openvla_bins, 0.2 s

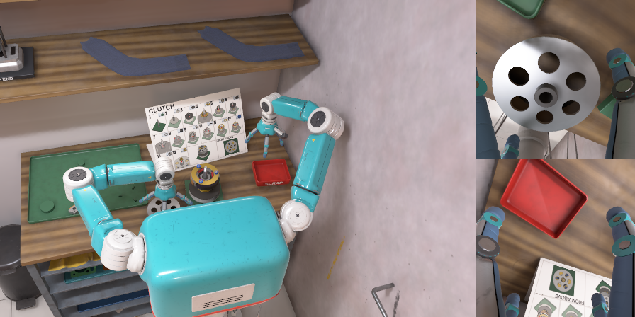R 109 -68 1877, -9 65 75, -100 -7 -6, 126, tips 0 -73 123, 72 0 123, 0 72 123, -72 0 123. L -281 178 1780, -8 66 75, -1 -75 66, 126, tips 0 72 123, 96 0 108, 0 -72 123, -97 0 108. Base. Camera 1555, 9 -65 -75

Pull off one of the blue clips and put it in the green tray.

117 124 129 130 124 125 255 128 128 128 128 128 128 128 128 128 128 128 128 123 131 125 129 124 123 255 128 128 128 128 128 128 128 128 128 128 128 128 128 129 122
